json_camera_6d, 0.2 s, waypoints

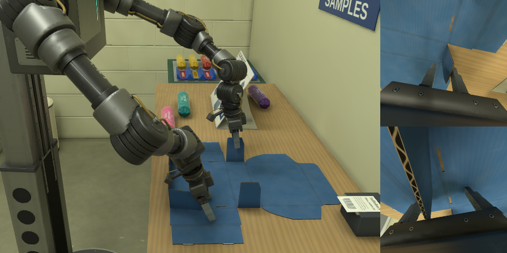R 61 251 1198, 38 83 42, -5 -43 90, 100. L 175 60 1440, 16 87 46, -6 -46 89, 35. Base. Camera 757, 3 -90 -43
{"right": {"position": [0.061, 0.251, 1.198], "rotation": [-0.924, 0.363, 0.122, -0.050, -0.430, 0.901], "gripper": 0.100}, "left": {"position": [0.175, 0.060, 1.440], "rotation": [-0.985, 0.172, 0.026, -0.057, -0.460, 0.886], "gripper": 0.035}, "base": [0.000, 0.000, 0.000]}

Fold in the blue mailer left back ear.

{"right": {"position": [0.061, 0.260, 1.202], "rotation": [-0.922, 0.368, 0.121, -0.053, -0.429, 0.902], "gripper": 0.100}, "left": {"position": [0.177, 0.061, 1.440], "rotation": [-0.985, 0.171, 0.025, -0.057, -0.460, 0.886], "gripper": 0.030}, "base": [0.000, 0.000, 0.000]}
